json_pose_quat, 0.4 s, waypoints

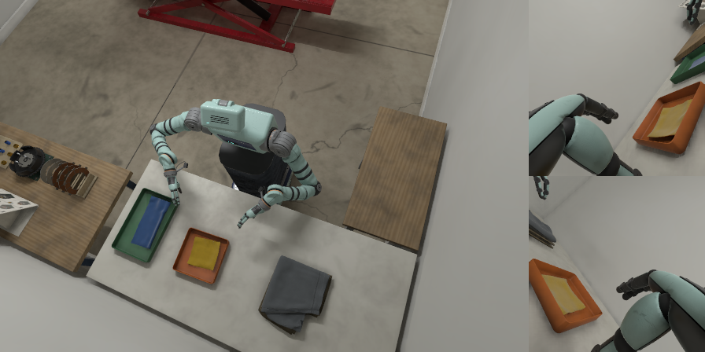R 478 -196 161, 50 29 -82, 71 41 58, 81, tips 13 -11 103, 18 89 104, 3 89 105. L 478 180 166, 49 -29 -82, -71 41 -57, 81, tips 12 11 103, 18 -85 105, 3 -89 106. Base. Camera 691 503 1580, -30 -21 -93, -35 93 -10
{"right": {"position": [0.478, -0.196, 0.161], "rotation": [0.150, 0.476, 0.826, 0.262], "gripper": 0.081, "thumb": [0.013, -0.011, 0.103], "index": [0.018, 0.089, 0.104], "middle": [0.003, 0.089, 0.105]}, "left": {"position": [0.478, 0.180, 0.166], "rotation": [0.149, -0.477, 0.826, -0.259], "gripper": 0.081, "thumb": [0.012, 0.011, 0.103], "index": [0.018, -0.085, 0.105], "middle": [0.003, -0.089, 0.106]}, "base": [0.000, 0.000, 0.000]}

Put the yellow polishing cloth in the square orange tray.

{"done": true}
